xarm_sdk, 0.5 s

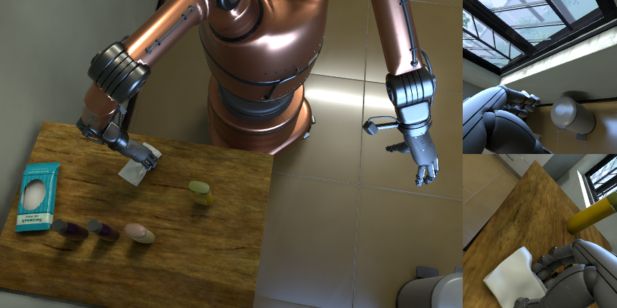R 123 -526 12, -1 1 -100, 90 44 0, 35, tips 12 14 104, 18 61 105, 4 62 105, -11 57 102. L 607 -62 292, 0 0 -100, -100 0 0, 81, tips 13 10 103, 18 -89 104, 3 -89 105, -11 -90 102. Camera 628 -536 1131, -30 19 -93, 58 81 -2
right.set_servo_cartesian([123.0, -526.3, 12.2, -179.8, -0.6, 116.4])
right.set_gripper_position(369)
right.move_thumb(12.4, 13.7, 104.3)
right.move_index(17.7, 60.8, 105.0)
right.move_middle(3.5, 61.6, 104.9)
right.move_ring(-10.7, 56.8, 102.4)
left.set_servo_cartesian([606.5, -62.3, 292.4, 180.0, 0.0, -90.0])
left.set_gripper_position(850)
left.move_thumb(12.6, 10.3, 103.3)
left.move_index(17.8, -89.0, 104.3)
left.move_middle(3.4, -89.5, 105.3)
left.move_ring(-10.6, -90.1, 102.1)

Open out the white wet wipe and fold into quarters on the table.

right.set_servo_cartesian([127.0, -531.7, 38.1, -179.2, -0.5, 116.4])
right.set_gripper_position(389)
right.move_thumb(12.5, 13.6, 104.4)
right.move_index(17.7, 64.3, 105.0)
right.move_middle(3.6, 64.6, 105.0)
right.move_ring(-10.7, 60.8, 102.4)
left.set_servo_cartesian([606.6, -62.8, 292.3, 180.0, 0.0, -90.0])
